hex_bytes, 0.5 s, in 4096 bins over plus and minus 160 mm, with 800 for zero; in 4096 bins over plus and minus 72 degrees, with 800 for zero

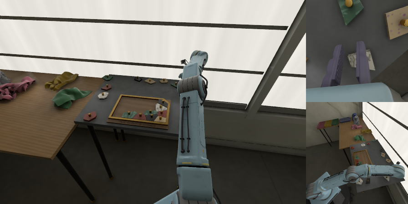R 211 531 851, -24 93 29, 77 0 64, 21. Base. Head -27 40. Camera 1446, 0 64 77, 100 0 0

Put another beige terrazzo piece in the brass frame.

81AC2B8D15FB92FBB0B4A800800800800800
